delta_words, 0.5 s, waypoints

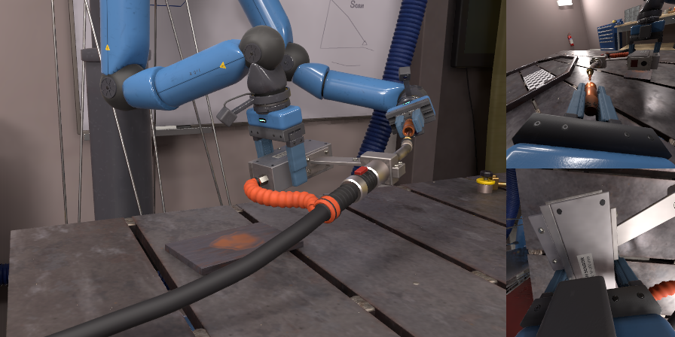R 57 222 914, 19 98 12, 62 -2 -79, 71. L 319 159 1064, -30 14 -94, -85 40 33, 22. Camera 333, 0 23 97, 100 -1 0

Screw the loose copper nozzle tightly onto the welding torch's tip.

R up 5 tipnear 1 tipright 2 close 10 L left 3 up 4 near 6 tipaway 1 tipleft 2 close 22
